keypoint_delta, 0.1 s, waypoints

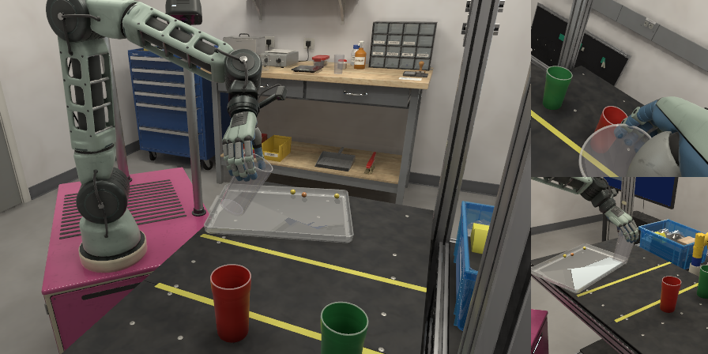R -18 301 739, 25 95 -19, -28 -12 -95, 57, tips 12 5 104, 18 74 105, 4 75 105, -11 74 102, -23 71 92. Camera 528, 0 39 92, 100 0 0

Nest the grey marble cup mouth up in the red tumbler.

R465494462541477467535485499t500527496i500487500m500492499r500496500l500501500
